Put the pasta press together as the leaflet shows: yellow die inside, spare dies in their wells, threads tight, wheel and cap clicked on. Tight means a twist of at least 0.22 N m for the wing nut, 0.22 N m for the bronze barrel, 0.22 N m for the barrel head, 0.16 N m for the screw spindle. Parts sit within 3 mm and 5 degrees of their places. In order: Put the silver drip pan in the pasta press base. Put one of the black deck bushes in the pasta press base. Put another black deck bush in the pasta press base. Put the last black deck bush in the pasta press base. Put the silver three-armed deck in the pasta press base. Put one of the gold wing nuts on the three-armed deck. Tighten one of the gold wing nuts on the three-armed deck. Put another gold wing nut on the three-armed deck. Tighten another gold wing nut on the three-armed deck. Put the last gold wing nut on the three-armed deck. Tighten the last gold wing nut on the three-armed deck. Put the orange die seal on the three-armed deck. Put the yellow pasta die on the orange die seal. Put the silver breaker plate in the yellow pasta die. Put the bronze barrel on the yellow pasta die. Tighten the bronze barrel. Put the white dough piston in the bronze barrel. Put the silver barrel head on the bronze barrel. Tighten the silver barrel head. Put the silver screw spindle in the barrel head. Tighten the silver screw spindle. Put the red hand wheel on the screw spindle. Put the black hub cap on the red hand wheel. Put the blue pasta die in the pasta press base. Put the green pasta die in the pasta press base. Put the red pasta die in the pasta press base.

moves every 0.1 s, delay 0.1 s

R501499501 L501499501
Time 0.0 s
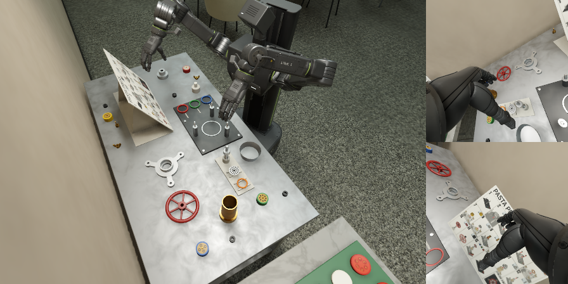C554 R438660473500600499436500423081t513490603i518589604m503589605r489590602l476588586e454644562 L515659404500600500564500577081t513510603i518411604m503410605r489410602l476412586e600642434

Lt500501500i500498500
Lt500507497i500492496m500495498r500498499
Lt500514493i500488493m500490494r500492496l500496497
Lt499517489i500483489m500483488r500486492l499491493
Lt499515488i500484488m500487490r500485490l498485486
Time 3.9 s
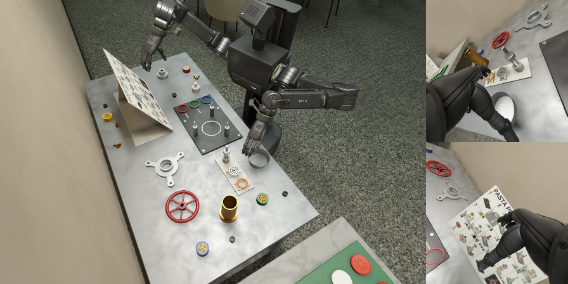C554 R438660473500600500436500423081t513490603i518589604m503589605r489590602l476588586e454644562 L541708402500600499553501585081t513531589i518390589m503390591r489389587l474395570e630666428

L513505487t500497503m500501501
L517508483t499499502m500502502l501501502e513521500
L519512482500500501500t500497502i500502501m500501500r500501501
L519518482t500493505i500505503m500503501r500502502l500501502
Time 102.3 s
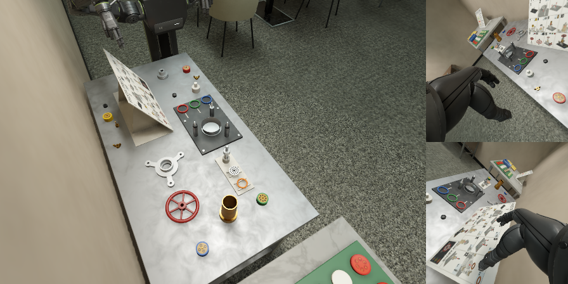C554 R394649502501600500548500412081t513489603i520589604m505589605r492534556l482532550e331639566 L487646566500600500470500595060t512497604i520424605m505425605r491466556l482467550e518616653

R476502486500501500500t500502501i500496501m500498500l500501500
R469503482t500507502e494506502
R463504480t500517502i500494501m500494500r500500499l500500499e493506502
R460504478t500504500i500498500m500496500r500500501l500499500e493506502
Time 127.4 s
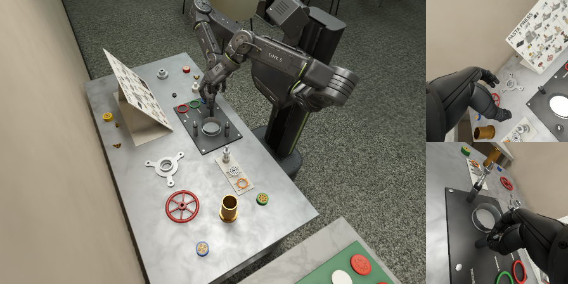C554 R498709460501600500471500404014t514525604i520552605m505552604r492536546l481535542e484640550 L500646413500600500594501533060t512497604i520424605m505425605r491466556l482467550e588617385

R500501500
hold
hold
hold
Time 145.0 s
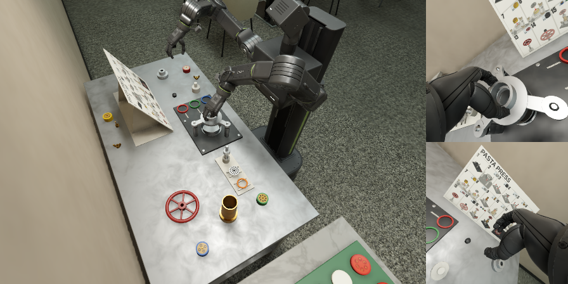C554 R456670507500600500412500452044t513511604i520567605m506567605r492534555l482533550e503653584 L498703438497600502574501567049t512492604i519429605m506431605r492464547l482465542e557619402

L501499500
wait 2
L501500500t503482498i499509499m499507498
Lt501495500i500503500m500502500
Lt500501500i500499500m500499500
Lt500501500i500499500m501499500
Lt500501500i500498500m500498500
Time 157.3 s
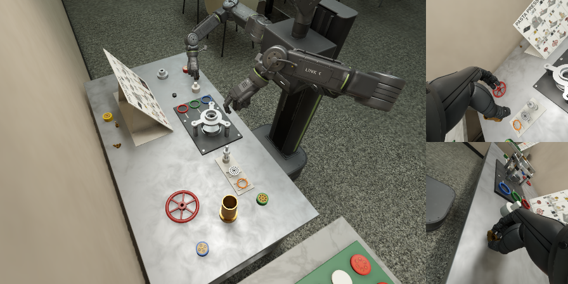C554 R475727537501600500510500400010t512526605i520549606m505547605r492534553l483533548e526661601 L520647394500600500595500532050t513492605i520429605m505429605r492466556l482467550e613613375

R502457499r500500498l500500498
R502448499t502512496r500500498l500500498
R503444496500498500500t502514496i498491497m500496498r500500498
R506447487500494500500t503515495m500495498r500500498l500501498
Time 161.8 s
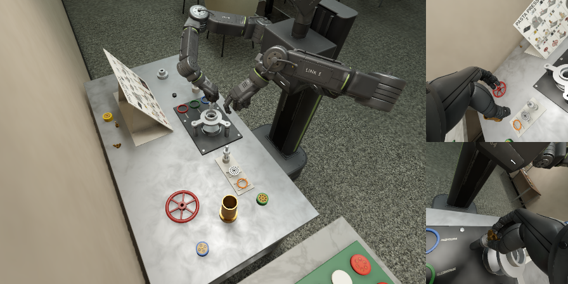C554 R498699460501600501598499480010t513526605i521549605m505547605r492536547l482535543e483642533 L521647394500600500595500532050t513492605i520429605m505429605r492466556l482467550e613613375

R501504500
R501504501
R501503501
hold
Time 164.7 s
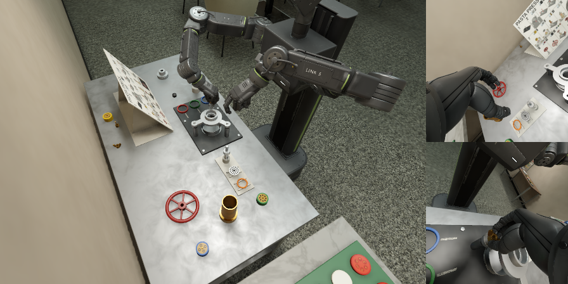C554 R498701460501600501598499479010t513526605i520549605m505547605r492536547l482535543e482643534 L521647394500600500595500532050t513492605i520429605m505429605r492466556l482467550e613613375

R500501501500522501500
R500501501500525500500
R501500501500526500500
R501500501499526500500
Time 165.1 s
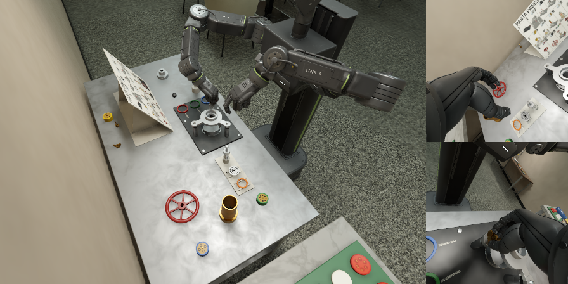C554 R498701460500600501592500460010t512526605i520549605m505547605r492536547l482535543e483643538 L521647394500600500595500532050t513492605i520429605m505429605r492466556l482467550e613613375

R501500501499526500500
R501500501499526500500
R501501501500526500500
R500500501500527500500
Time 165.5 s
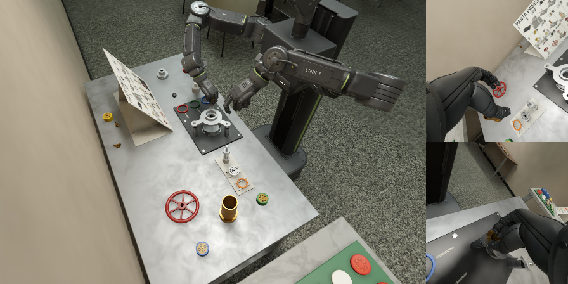C554 R498701460500600500574500433010t512526604i520549606m505547605r492536547l482535543e484641546 L521647394500600500595500532050t513492605i520429605m505429605r492466556l482467550e613613375

R500500501500527500500
R500500501499527500500
R500500501499526500500
R501500501499526500500
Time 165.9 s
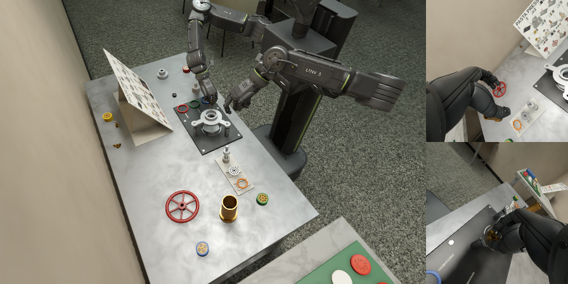C554 R498702460500600500551500414010t512526604i520550606m505547605r492536547l482535543e486638550 L521647394500600500595500532050t513492605i520429605m505429605r492466556l482467550e613613375

R501500501500526500500t503515495i498490497
R501500502500526500500
R501500502500526500500
R501500502500526500500
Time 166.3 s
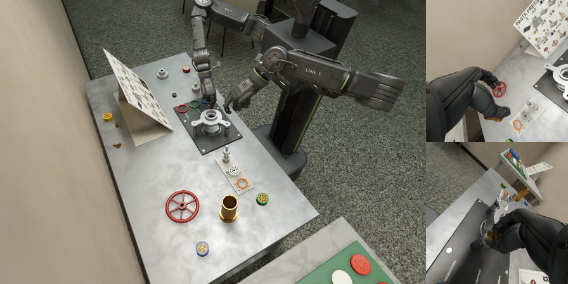C554 R498702460500600500528500404009t511527604i521550606m505547605r492536547l482535543e487634552 L521647394500600500595500532050t513492605i520429605m505429605r492466556l482467550e613613375

R501501501500526500500t505514496i497489496
R501501501500526500500
R502501501500526500500
R502501501500526500500
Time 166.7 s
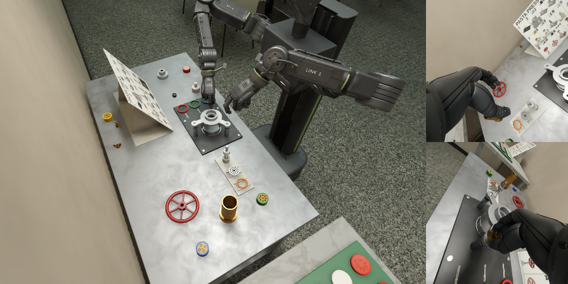C554 R498702460500600500497500400009t512527604i520550606m505547605r492536547l482535543e489627551 L521647394500600500595500532050t513492605i520429605m505429605r492466556l482467550e613613375

R501500501499527500500
R501500501499527500500
R502501501500527500500
R502501501500527500500
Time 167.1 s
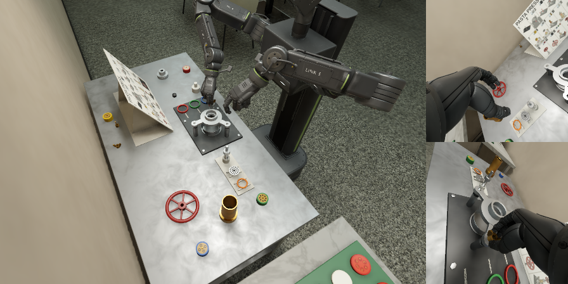C554 R498702460500600499472499404009t511527605i520550606m505547605r492536547l482535543e488629550 L520647394500600500595500532050t513492605i520429605m505429605r492466556l482467550e613613375

R502501501500527500500
R502501500500527500500
R502500500500527500500
R502501500500526500500t506515495
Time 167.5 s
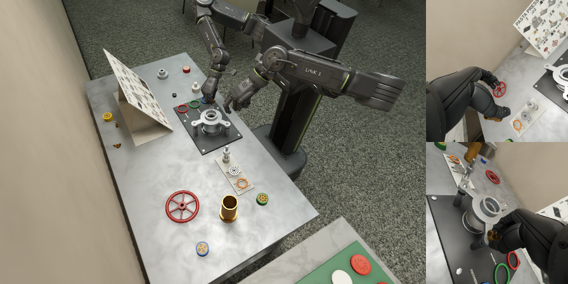C554 R498702460500600499446499416009t511527605i520550606m505547605r492536547l482535543e487631547 L520647394500600500595500532050t513492605i520429605m505429605r492466556l482467550e613613375

R502501500500526500500
R502501500500526500500
R502500500501527500500
R502500500501527500500
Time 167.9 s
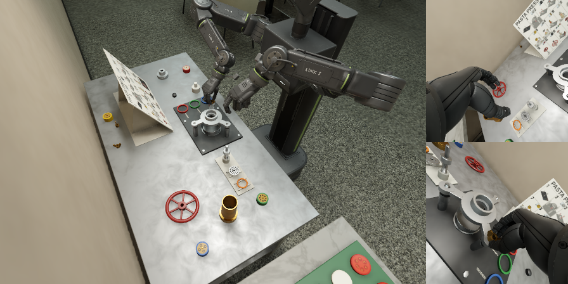C554 R498702460500600498424499435009t511527605i520550606m505547605r492536547l482535543e486631541 L521647394500600500595500532050t513492605i520429605m505429605r492466556l482467550e613613375

R502501499501527500500
R502501499500526500500
R502501499500526500500
R502500499500527500500
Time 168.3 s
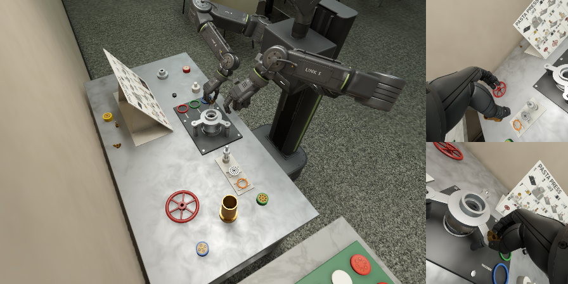C554 R498702460500600499409499459009t511526605i519550606m505547605r492536547l482535543e485631532 L520647394500600500595500532050t513492605i520429605m505429605r492466556l482467550e613613375

R502500499501527500500
R502500499501527500500t507516494
R502501499501527500500
R502501499500527500500
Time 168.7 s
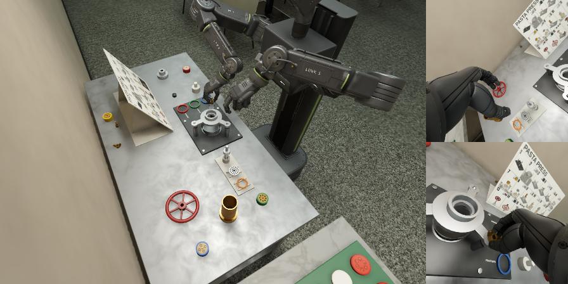C554 R498702461499600499400499490009t511526604i519550606m505547605r492536547l482535543e490621519 L521647394500600500595500532050t513492605i520429605m505429605r492466556l482467550e613613375

R501500498500527500500
R501500498500527500500t508515495
R501500498501527500500
R501500498501526500500
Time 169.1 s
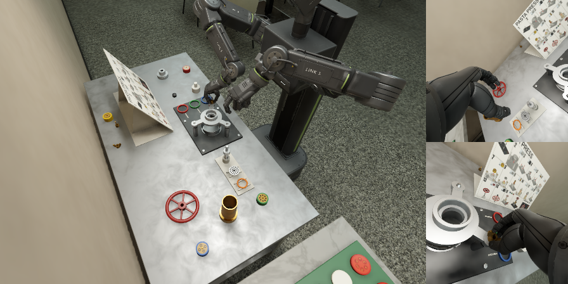C554 R498702461499600499401499516010t511526604i519549606m505547605r492536547l482535543e494617513 L521647394500600500595500532050t513492605i520429605m505429605r492466556l482467550e613613375

R501500498501526500500
R501500498500526500500
R501500498500527500500
R501500498500527500500
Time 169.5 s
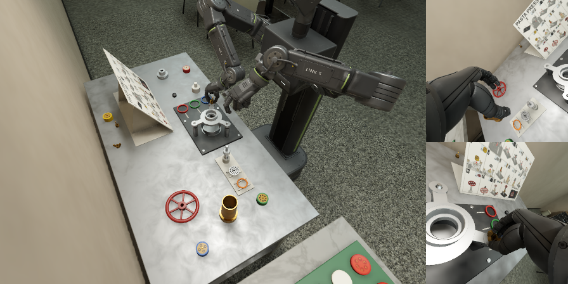C554 R498702461499600500410499543010t511526604i519550606m505547605r492536547l482535543e499613505 L521647394500600500595500532050t513492605i520429605m505429605r492466556l482467550e613613375

R500500498500526500500
R500501497500522500500
R500501498500517499500
hold
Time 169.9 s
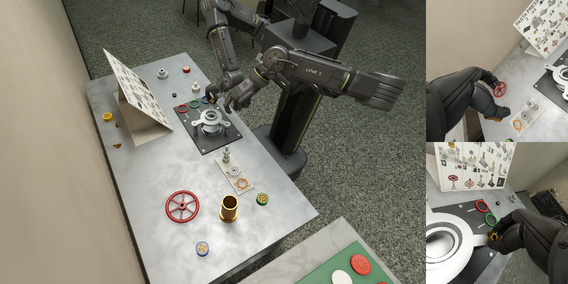C554 R498702461498600500425499566010t512526604i519550606m505547605r492536547l482535543e503612500 L521647394500600500595500532050t513492605i520429605m505429605r492466556l482467550e613613375

R500500498
hold
hold
hold
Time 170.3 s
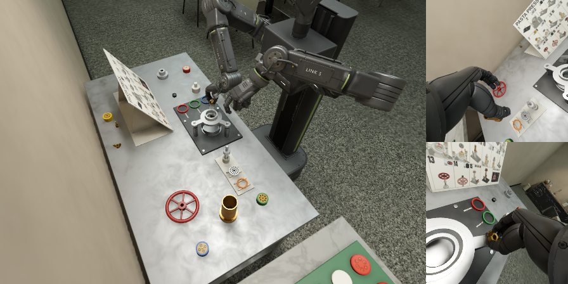C554 R498702460499600500431499572010t512526604i519550606m505547605r492536547l482535543e503611499 L521647394500600500595500532050t513492605i520429605m505429605r492466556l482467550e613613375

R500500500500500500500
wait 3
R500500500t507512497i499492498m500495498
Rt502504499i500497499m500498499
Rt500499500i500501500m500501500
Rt500499500m500502500
Rt501499500i499502500m500502500
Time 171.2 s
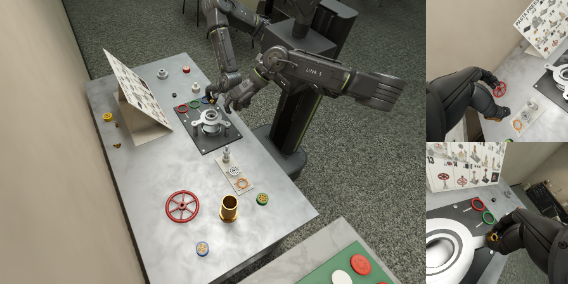C554 R498702461498600500431499572011t511525604i520550606m505547605r492536547l482535543e503611499 L521647394500600500595500532050t513492605i520429605m505429605r492466556l482467550e613613375

Rt501498500i500503500m500503500
Rt501495500i500507500m500508500r500499501l500500501
Rt501489500i500512500m500516500r500499504l500498502
Rt501486500i500515500m500519500r500499503l500499504
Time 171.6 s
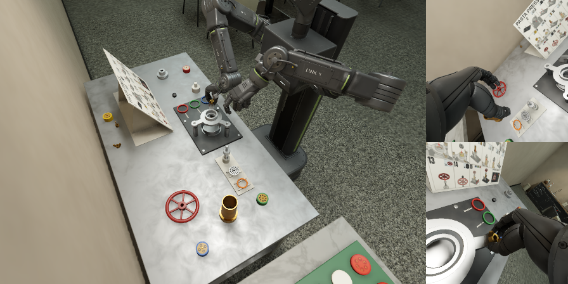C554 R498702460498600500431499572018t511522604i519554606m505551605r492536548l482535543e503611499 L521647394500600500595500532050t513492605i520429605m505429605r492466556l482467550e613613375

Rt501490500m500513500r500498503l500499503
Rt501496500m500505500r500499504
Rr500499504l500500501
Rr500501503l500500501
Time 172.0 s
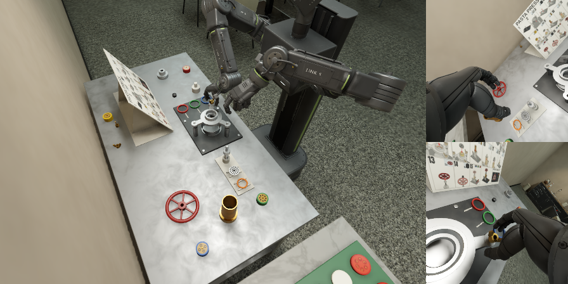C554 R498702460499600500431499572046t512510604i519568606m505569605r492534552l482533547e503611499 L521647394500600500595500532050t513492605i520429605m505429605r492466556l482467550e613613375

Rr500500502l500500501
Rl500500501
R500500499l500500501
R499500497499499499500i501500499l501500502e504498497
R499500497499491499500e511490496
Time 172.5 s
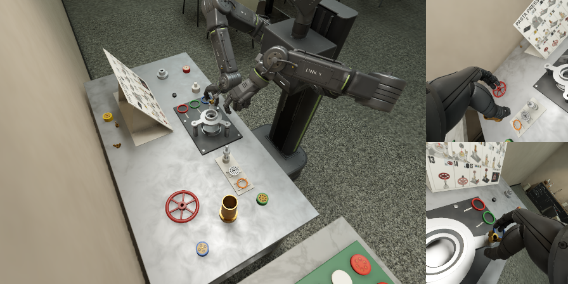C554 R498703460499600500431499572046t513510604i519568606m505568605r492534555l482533548e503611499 L521647394500600500595500532050t513492605i520429605m505429605r492466556l482467550e613613375

R499500499499479500500e514485499
R500500501500464500500
R500499502500450500500e498488520
R500499502500442500500e486495533
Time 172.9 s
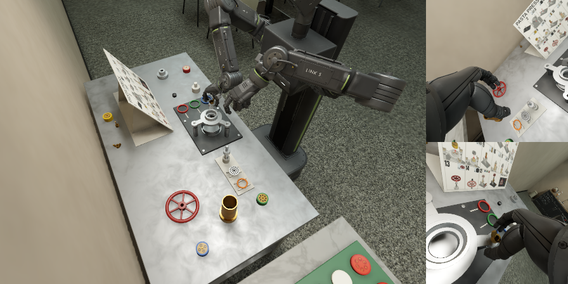C554 R498703459499600499419500559046t513510605i520568605m505568605r492534555l482533550e507608499 L521647394500600500595500532050t513492605i520429605m505429605r492466556l482467550e613613375

R501499501500438500500e474506545
R501500501500437500500e471510552
R501500501499436500500e466521562
R501500501499436500500e462534573
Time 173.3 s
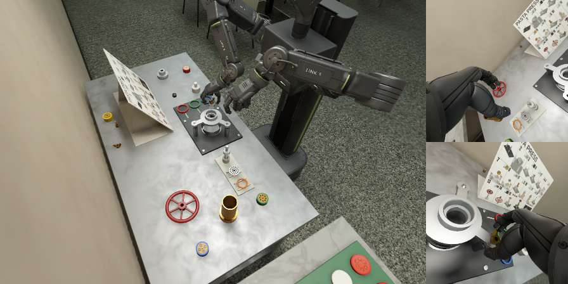C554 R498703459500600500400500498046t513510605i520568605m505568605r492534555l482533550e501607511 L521647394500600500595500532050t513492605i520429605m505429605r492466556l482467550e613613375

R502499502499436500500e462548581
R501499502499437500500e468555582
R499499502499437500500e478555576
R498500502499437500500e488547562
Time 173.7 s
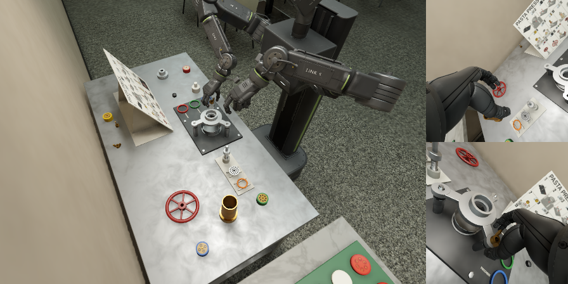C554 R499703459501600501431501428046t513510605i520568605m505568605r492534555l482533550e489623539 L521647394500600500595500532050t513492605i520429605m505429605r492466556l482467550e613613375

R498500502498437500500e495535546
R498499501498439500500e498523529
R498498500497441500500e496525517
R498498499498442499500e493531506
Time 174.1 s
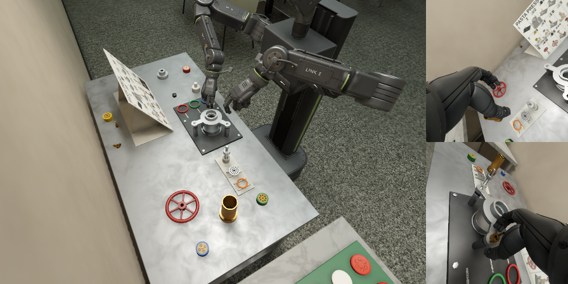C554 R498703460500600502484502401046t513510605i520568605m505568605r492534555l482533550e487631550 L521647394500600500595500532050t513492605i520429605m505429605r492466556l482467550e613613375

R499498498498440499500e490537495
R500498499498445498500e490534487
R502498499498453497500e492526483
R502498499498467498500
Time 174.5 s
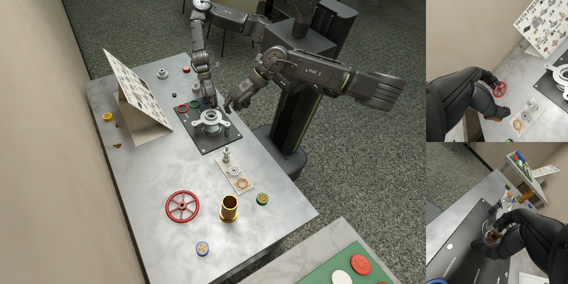C554 R497703460499600501551502414046t513510605i520568605m505568605r492534555l482533550e484642549 L520647394500600500595500532050t513492605i520429605m505429605r492466556l482467550e613613375

R502499500
hold
hold
hold
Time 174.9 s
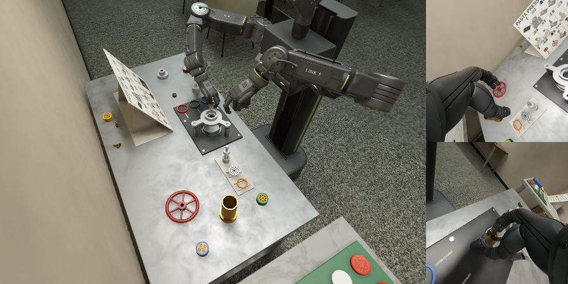C554 R498703459500600500569500427046t513510605i520568605m505568605r492534555l482533550e484644547 L521647394500600500595500532050t513492605i520429605m505429605r492466556l482467550e613613375

hold
R502499501t500504500i500496500m500496500
Rt500505500i500495500m500495500
Rt500505500i500495500
R502499501t500504500i500495500m500495500
Rt500504500i500496500m500496500
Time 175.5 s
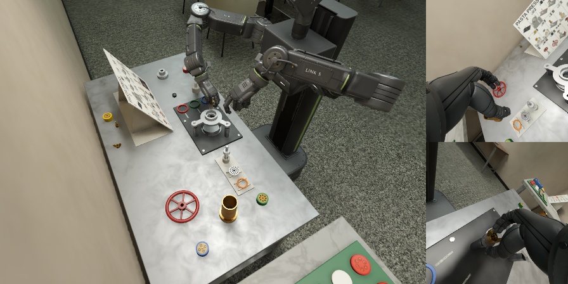C554 R498703459500600500569500427037t513514605i520564605m505564605r492534555l482533550e484644547 L521647394500600500595500532050t513492605i520429605m505429605r492466556l482467550e613613375

Rt500504500i500496500m500496500
Rt500504500i500496500m500496500
Rt500504500i500496500m500496500
Rt500504500i500496500m500496500
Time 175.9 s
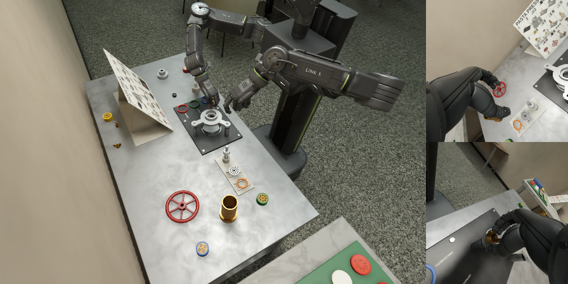C554 R498703460500600500569500427028t513519605i520559605m505559605r492534555l482533550e484644547 L521647394500600500595500532050t513492605i520429605m505429605r492466556l482467550e613613375

Rt500505500i500496500m501496500
Rt500505500i500496500m501496500
Rt500505500i500496500m500496500
Rt500499499i500496500m500495500
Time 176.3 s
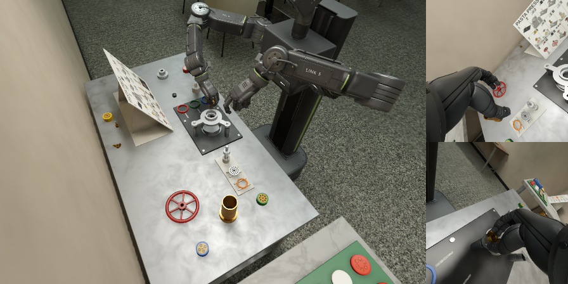C554 R498703460500600500569500427019t513523605i520554605m506554605r492534555l482533550e484644547 L521647394500600500595500532050t513492605i520429605m505429605r492466556l482467550e613613375

Rt500499499i500496500m500495500
Ri500496500m500495500
Rt500501500i499499500m499500500
Rt500509498i499498499m500498498r500500499
